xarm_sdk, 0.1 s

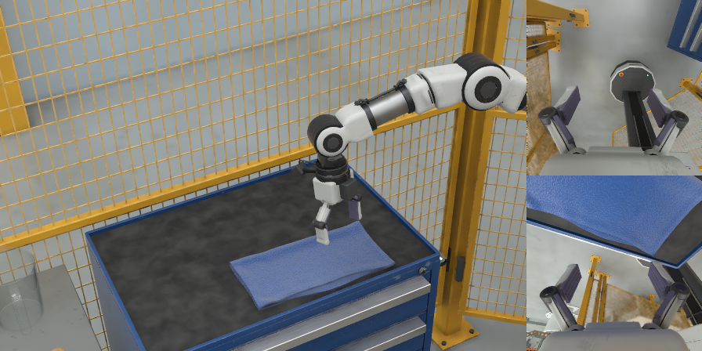R 691 -381 1091, -4 17 -98, -93 -37 -3, 96. L 563 247 1147, 0 0 -100, 0 -100 0, 96. Camera 1354 716 2148, -34 -74 -58, -90 44 -4
right.set_servo_cartesian([690.5, -380.8, 1091.3, -178.5, 9.9, -67.8])
right.set_gripper_position(850)
left.set_servo_cartesian([563.3, 247.4, 1146.8, -180.0, 0.1, 0.0])
left.set_gripper_position(850)

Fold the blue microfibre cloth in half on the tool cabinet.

right.set_servo_cartesian([683.3, -379.5, 1093.6, -180.1, 12.2, -69.0])
left.set_servo_cartesian([563.7, 247.5, 1146.6, -180.0, 0.1, 0.0])
